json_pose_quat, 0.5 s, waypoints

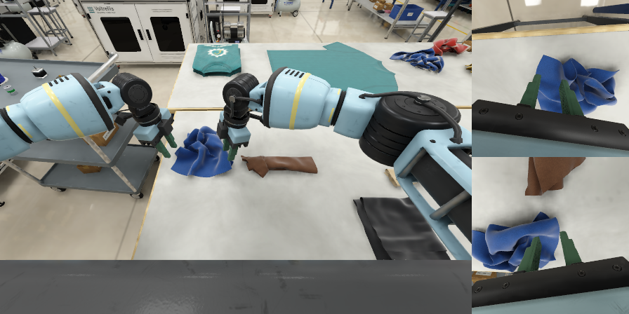R 534 23 908, -8 18 -98, -92 -39 0, 33. L 547 214 907, -5 -16 -99, 96 -27 0, 33. Base. Head 0 52. Camera 162 1 1360, 62 0 -79, 0 -100 0
{"right": {"position": [0.534, 0.023, 0.908], "rotation": [0.052, -0.829, 0.550, 0.080], "gripper": 0.033}, "left": {"position": [0.547, 0.214, 0.907], "rotation": [0.050, 0.795, 0.601, -0.070], "gripper": 0.033}, "base": [0.000, 0.000, 0.000], "head": [0.000, 0.908]}

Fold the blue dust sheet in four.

{"right": {"position": [0.536, 0.032, 0.901], "rotation": [0.052, -0.832, 0.547, 0.081], "gripper": 0.032}, "left": {"position": [0.552, 0.213, 0.898], "rotation": [0.045, 0.805, 0.588, -0.062], "gripper": 0.032}, "head": [-0.001, 0.907]}
